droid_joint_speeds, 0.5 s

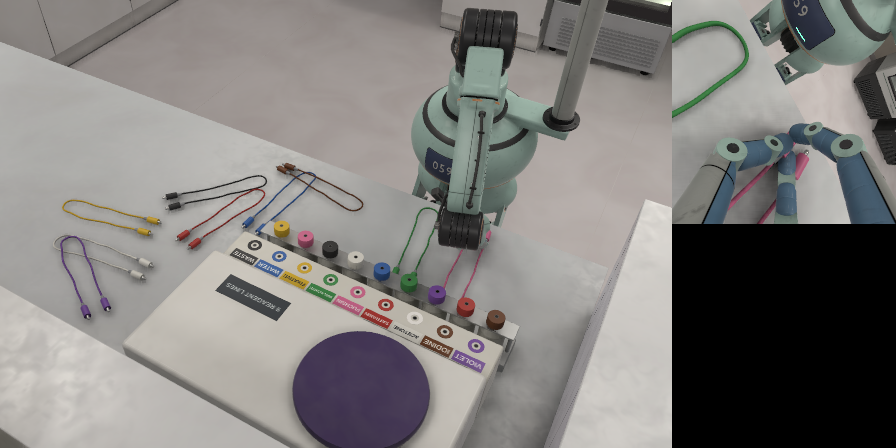R joints -18 47 90 5 85 -108, 332 142 24, -73 -12 -67, -42 85 31, 10, tips 0 1 142, 12 8 147, -19 14 151. Torso joints 298. Base. Camera 1360 392 1027, -62 -35 -70, -50 86 1

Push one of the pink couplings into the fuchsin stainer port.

[-0.01, -0.06, 0.02, 0.00, 0.05, 0.01, 0.91, 0.000, -0.057, 0.029, 0.000, 0.000, 0.000, 0.000, 0.000, 0.000, 0.000, 0.000, 0.000, 0.000]
